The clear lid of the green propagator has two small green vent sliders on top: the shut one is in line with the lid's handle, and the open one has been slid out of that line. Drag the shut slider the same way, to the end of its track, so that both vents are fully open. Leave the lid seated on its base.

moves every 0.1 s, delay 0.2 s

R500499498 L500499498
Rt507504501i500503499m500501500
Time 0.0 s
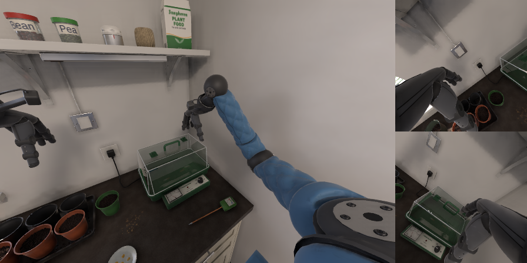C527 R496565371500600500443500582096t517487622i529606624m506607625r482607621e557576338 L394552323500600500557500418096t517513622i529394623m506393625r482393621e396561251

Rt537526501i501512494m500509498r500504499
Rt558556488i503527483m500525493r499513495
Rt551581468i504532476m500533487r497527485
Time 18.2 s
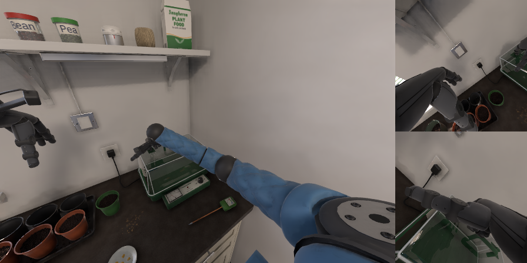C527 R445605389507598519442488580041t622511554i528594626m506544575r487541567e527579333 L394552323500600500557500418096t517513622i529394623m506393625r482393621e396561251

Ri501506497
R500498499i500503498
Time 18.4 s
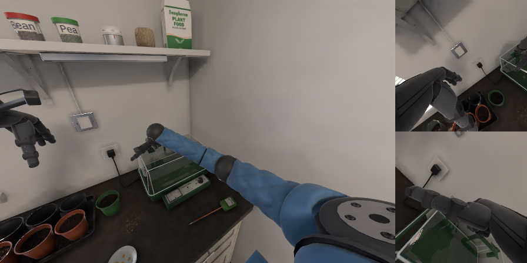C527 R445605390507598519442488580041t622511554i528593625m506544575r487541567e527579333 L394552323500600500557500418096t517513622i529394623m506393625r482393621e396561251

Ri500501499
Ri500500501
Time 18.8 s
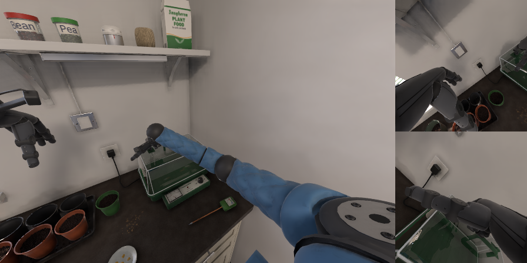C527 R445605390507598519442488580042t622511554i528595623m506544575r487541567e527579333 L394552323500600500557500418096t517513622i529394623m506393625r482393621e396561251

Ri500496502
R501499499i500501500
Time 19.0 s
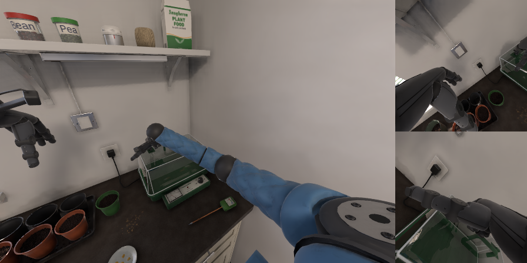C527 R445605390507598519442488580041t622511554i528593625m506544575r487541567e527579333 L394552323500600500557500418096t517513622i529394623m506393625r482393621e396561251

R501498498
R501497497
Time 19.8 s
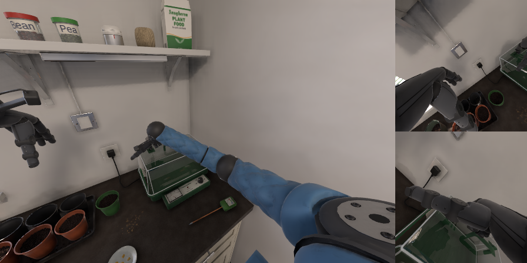C527 R447602388507598519442488580041t622511554i528593625m506544575r487541567e529579333 L394552322500600500557500418096t517513622i529394623m506393625r482393621e396561251

R509479489
R512477489
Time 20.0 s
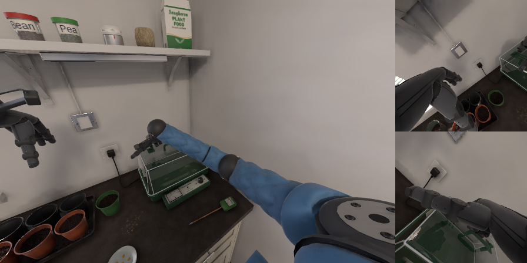C527 R449598386507598519442488580041t622511554i528593625m506544575r487541567e530579333 L394552322500600500557500418096t517513622i529394623m506393625r482393621e396561251

R515475488e509492506
R516473487e509491506
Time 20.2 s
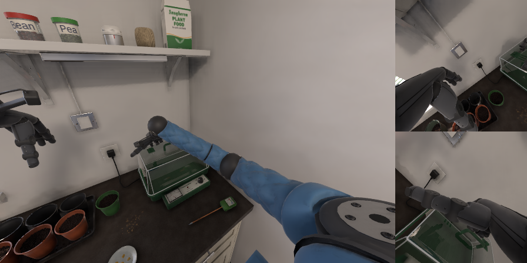C527 R451594383507598520442488580041t622511554i528594625m506544575r487541567e532578334 L394552322500600500557500418096t517513622i529394623m506393625r482393621e396561251

R518472487e509491506
R521472488
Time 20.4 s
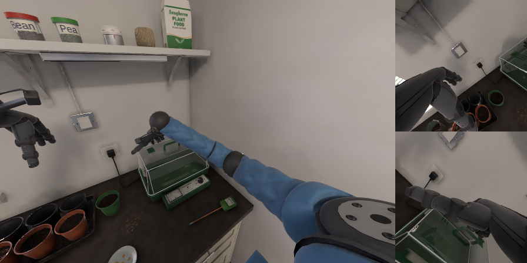C527 R454588381507598520442488580041t622511554i528594625m506544575r487541567e534577335 L394552322500600500557500418096t517513622i529394623m506393625r482393621e396561251

R525474489
R528476489
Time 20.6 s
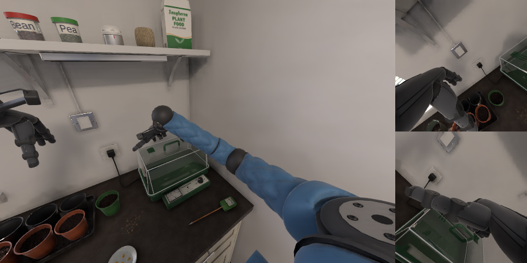C527 R458582378507598520442488580041t622511554i528594625m506544575r487541567e536575337 L394552322500600500557500418096t517513622i529394623m506393625r482393621e396561251

R529479490
R531481491
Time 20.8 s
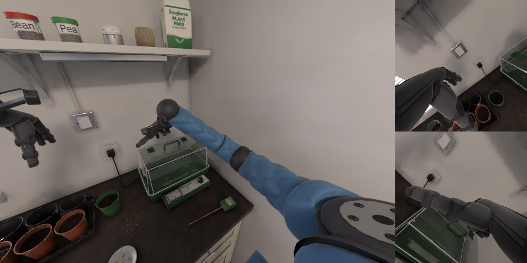C527 R464577376507598520442488580041t622511554i528594625m506544575r487541567e540574338 L394552322500600500557500418096t517513622i529394623m506393625r482393621e396561251

R531485492
R531488492
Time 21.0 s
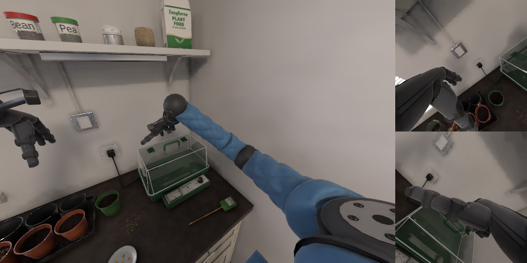C527 R470573374507598520442488580041t622511554i528594625m506544575r487541567e544573339 L394552322500600500557500418096t517513622i529394623m506393625r482393621e396561251

R529491493
R526493495e523494501
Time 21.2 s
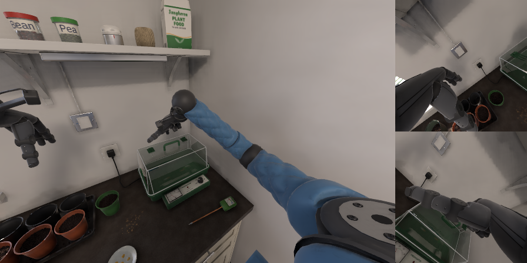C527 R477570373507598520442488580041t622511554i528594625m506544575r487541567e549572339 L394552322500600500557500418096t517513622i529394623m506393625r482393621e396561251

R520495496e522492501
R514496497e516492501
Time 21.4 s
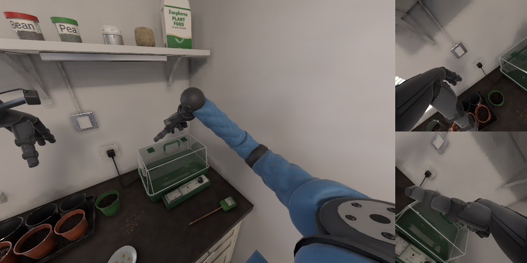C527 R483568372507598520441488580041t622511554i528594625m506544575r487541567e554572339 L394552323500600500557500418096t517513622i529394623m506393625r482393621e396561251

R507498498e508496500
Re502498500
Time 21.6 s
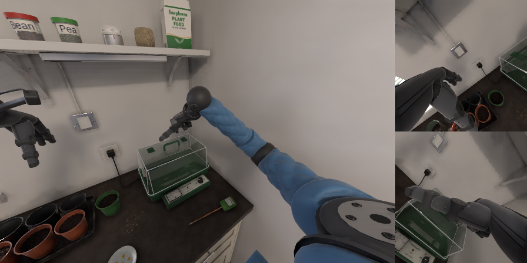C527 R487568371507598520442488580041t622511554i528594625m506544575r487541567e559570340 L394552323500600500557500418096t517513622i529394623m506393625r482393621e396561251

hold
hold
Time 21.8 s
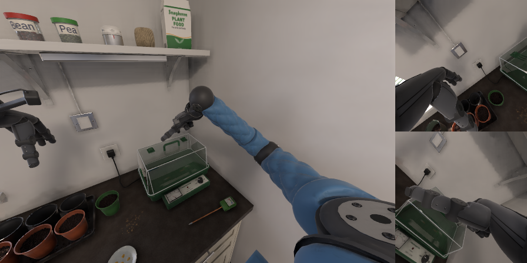C527 R488568371507598519442488580041t622511554i528594625m506544575r487541567e561570340 L394552323500600500557500418096t517513622i529394623m506393625r482393621e396561251

hold
hold
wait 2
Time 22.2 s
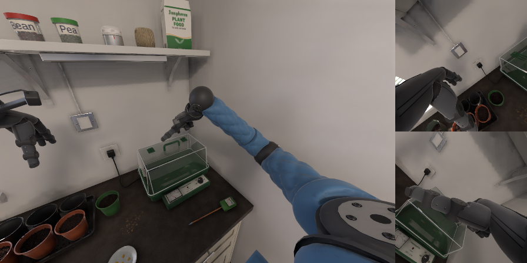C527 R488568371507598519442488580041t622511554i528594625m506544575r487541567e562569340 L394553323500600500557500418096t517513622i529394623m506393625r482393621e396561251

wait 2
Rt494493515i500502500m500500505r500499501
Rt473482540i501506499m500503521r501498515
Rt445477555i501510499m500526542r500511540
